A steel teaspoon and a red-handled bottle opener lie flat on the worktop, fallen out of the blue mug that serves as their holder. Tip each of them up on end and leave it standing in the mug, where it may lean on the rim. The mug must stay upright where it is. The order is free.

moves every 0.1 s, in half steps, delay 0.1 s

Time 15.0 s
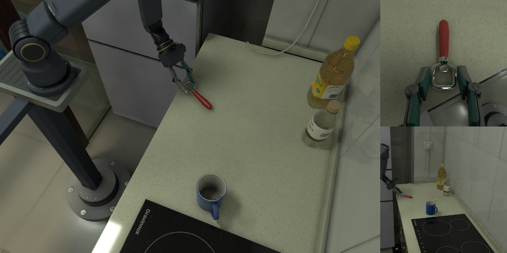C557 R498704427550569447427500431041e465595430

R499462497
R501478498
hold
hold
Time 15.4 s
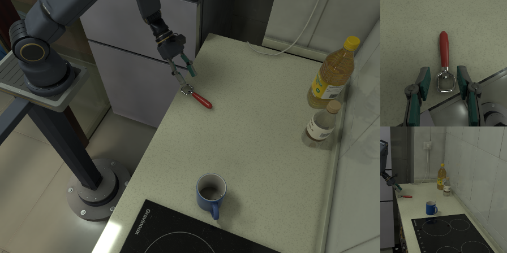C557 R497696427550569447427500431041e462588427

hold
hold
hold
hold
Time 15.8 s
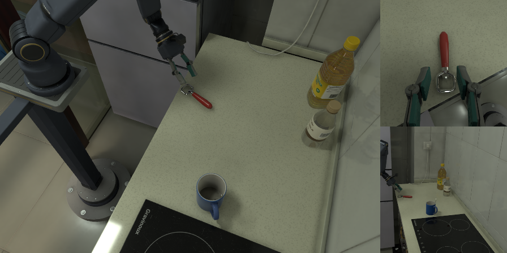C557 R498696427550569447427500431038e462589427

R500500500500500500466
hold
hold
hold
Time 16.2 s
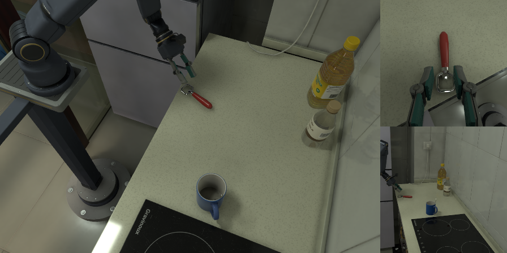C557 R498696427550569447427500431030e462589427

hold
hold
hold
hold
